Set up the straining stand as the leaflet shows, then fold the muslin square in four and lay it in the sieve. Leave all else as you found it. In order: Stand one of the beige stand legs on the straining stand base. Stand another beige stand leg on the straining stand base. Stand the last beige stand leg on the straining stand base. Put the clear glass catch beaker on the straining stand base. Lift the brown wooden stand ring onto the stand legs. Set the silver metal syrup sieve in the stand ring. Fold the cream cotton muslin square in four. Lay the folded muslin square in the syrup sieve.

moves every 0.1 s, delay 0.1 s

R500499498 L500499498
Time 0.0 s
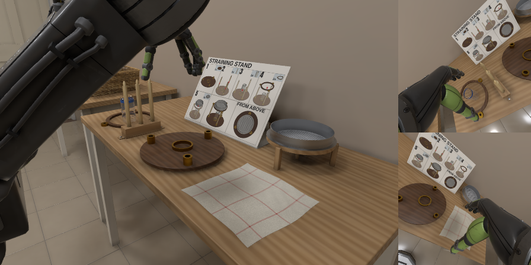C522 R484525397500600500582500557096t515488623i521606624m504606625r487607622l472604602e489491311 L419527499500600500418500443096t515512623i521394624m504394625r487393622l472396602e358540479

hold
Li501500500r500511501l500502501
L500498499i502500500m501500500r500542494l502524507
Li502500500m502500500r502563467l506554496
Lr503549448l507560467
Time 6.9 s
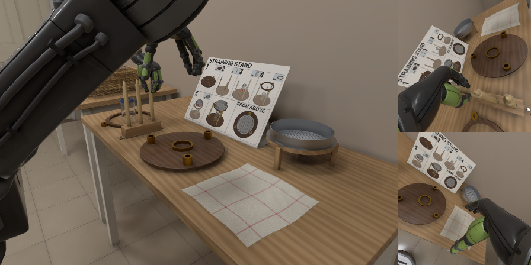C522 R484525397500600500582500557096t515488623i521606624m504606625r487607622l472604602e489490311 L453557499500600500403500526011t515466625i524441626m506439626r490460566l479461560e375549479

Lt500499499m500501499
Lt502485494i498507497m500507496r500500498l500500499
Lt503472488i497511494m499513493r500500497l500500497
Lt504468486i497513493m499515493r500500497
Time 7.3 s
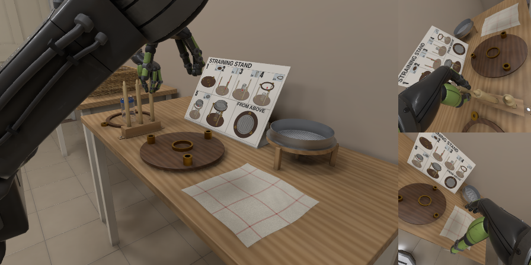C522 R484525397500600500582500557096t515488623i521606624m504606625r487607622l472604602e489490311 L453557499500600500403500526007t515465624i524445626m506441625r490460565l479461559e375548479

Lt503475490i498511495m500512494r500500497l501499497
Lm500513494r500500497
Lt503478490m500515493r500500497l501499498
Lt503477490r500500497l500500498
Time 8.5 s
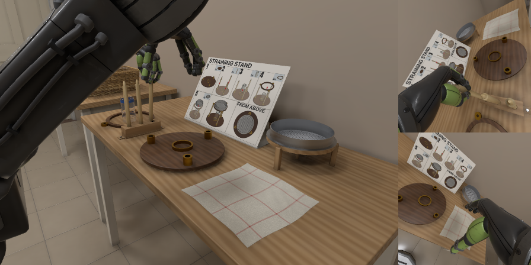C522 R484525397500600500582500557096t515488623i521606624m504606625r487607622l472604602e489490311 L453546499500600500403500526001t516460623i524449624m504440626r490459557l478458551e379544479

L515476490t502475488i497507497m502521489
L522486486
L525493484
L527497483t501475487i498509496m502523487
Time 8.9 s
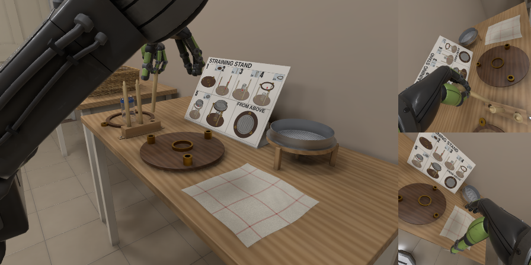C522 R484525397500600500582500557096t515488623i521606624m504606625r487607622l472604602e489490311 L460538495500600499403500526000t516458623i523450623m503439626r490457556l478458551e386537477

L528499483t501474487e517495493
L528499483
L527498483t501473486
L528497483
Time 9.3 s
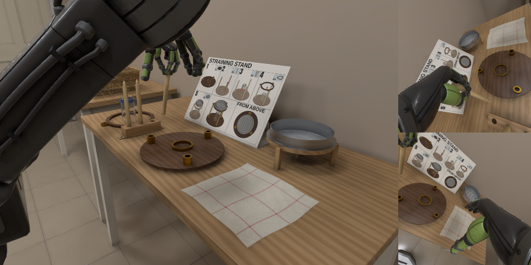C522 R484525397500600500582500557096t515488623i521606624m504606625r487607622l472604602e489491311 L472538488500600499403500526000t516459623i524451623m504439626r490457556l478458551e394535474

L528499483
L528498483
L528498483
L528498483
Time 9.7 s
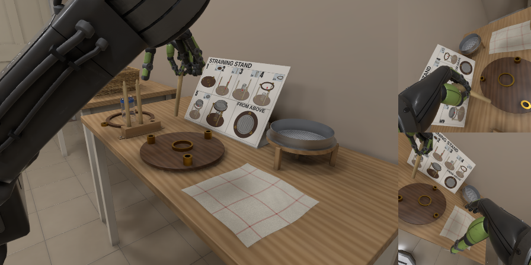C522 R484525397500600500582500557096t515488623i521606624m504606625r487607622l472604602e489491311 L484538481500600499403500526000t516459623i524451623m504439626r490457556l478458551e404532469

L527498484t500473486i497507497m500524486
L526498484
L527499483m500523487
L527500483t503474487i499505498m499524487
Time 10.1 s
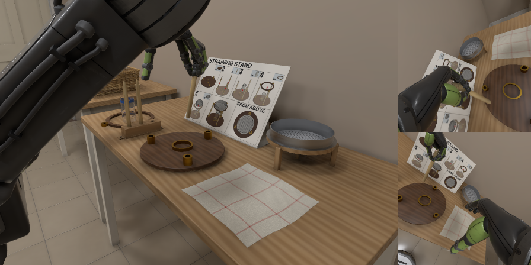C522 R484525397500600500582500557096t515488623i521606624m504606625r487607622l472604602e489491311 L496538475500600499403500526000t512458623i522452623m506436627r490457556l478458551e413528462

L527500483i499503498m499526486
L521504486t504476488i498509495m500527484
L514510491t501483493i498506497m502524487
L506513497t500485494i498505498m501523488
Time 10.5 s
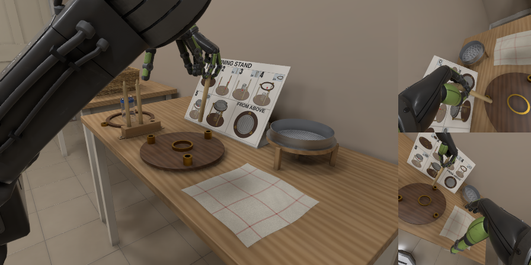C522 R484525397500600500582500557096t515488623i521606624m504606625r487607622l472604602e489491311 L507539468500600500403500526000t514458623i523453622m505437626r490457556l478458551e422524453

L501512500m500523488
L499507500i499504498
hold
hold
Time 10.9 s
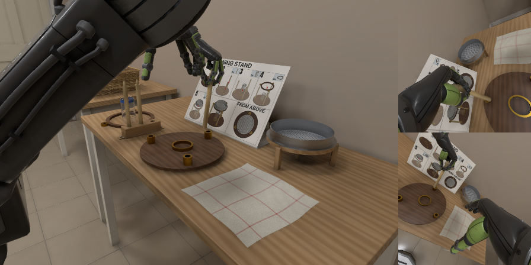C522 R484525397500600500582500557096t515488623i521606624m504606625r487607622l472604602e489491311 L508544468500600500403500526000t513460623i522454622m505438626r490457556l478458551e422527453

Lt501482492m500522488
Lt502481492
hold
L498499500t500483493m505520488
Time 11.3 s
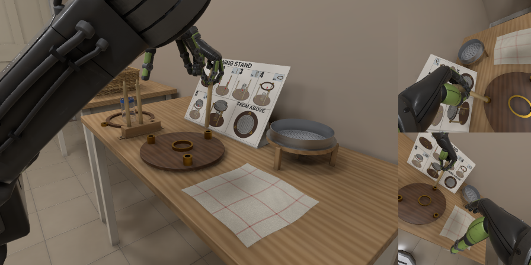C522 R484525397500600500582500557096t515488623i521606624m504606625r487607622l472604602e489491311 L508544468500600500403500526000t514459623i522453622m499441625r490457556l478458551e422528453

hold
hold
Li499502499m499520490
Lt503482493i500499501m498520491
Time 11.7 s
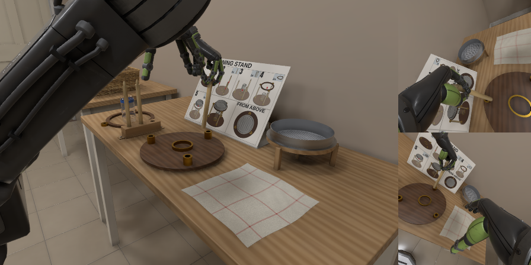C522 R484525397500600500582500557096t515488623i521606624m504606625r487607622l472604602e489491311 L508544468500600500403500526000t511460623i522456621m508437626r490457556l478458551e422528453

Lt504482493m498523488
Lt504482493i500501500m499524488
Lt505481492i500499500m496524488
Lt508482493i501495502m493523488
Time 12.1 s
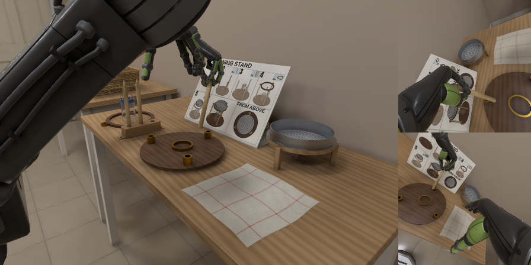C522 R484525397500600500582500557096t515488623i521606624m504606625r487607622l472604602e489491311 L508544468500600500403500526000t509460623i521459620m512436626r490457556l478458551e422528453

hold
Lt510482493i501494503m493524487
hold
hold
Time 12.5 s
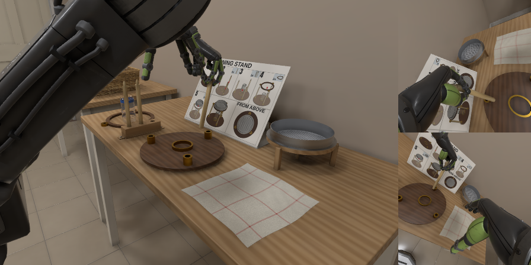C522 R484525397500600500582500557096t515488623i521606624m504606625r487607622l472604602e489491311 L508544468500600500403500526000t511460623i521457621m507436626r490457556l478458551e422528453

Lt508482493i500499500m499524487
hold
hold
Lt508481492i499500500m499522488
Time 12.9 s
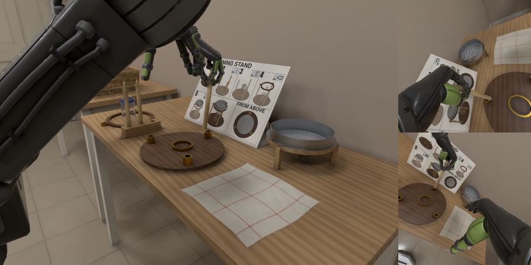C522 R484525397500600500582500557096t515488623i521606624m504606625r487607622l472604602e489491311 L508544468500600500403500526000t512460623i522456621m507437626r490457556l478458551e422528453

hold
Lt507483493i499502499m502522488
hold
Lt504483493
